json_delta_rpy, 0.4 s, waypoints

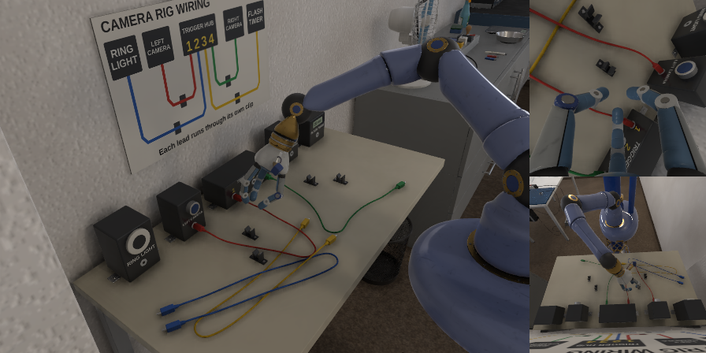R 619 101 858, 20 49 -85, 96 8 27, 31, tips 0 -23 147, 20 12 147, -20 12 146. Base. Camera 72 730 1456, 53 -66 -54, -80 -60 -5

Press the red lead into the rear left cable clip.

{"arm": {"position": {"x": -16.2, "y": 17.3, "z": -2.0}, "rotation": {"roll": -8.9, "pitch": 4.0, "yaw": 29.9}, "thumb": {"thumb_x": 0.0, "thumb_y": -0.7, "thumb_z": -0.2}, "index": {"index_x": -0.3, "index_y": 0.7, "index_z": -0.1}, "middle": {"middle_x": -0.6, "middle_y": 0.5, "middle_z": 0.3}}, "base": {"forward": 0.1, "left": 0.0, "turn_left": 0.0}}
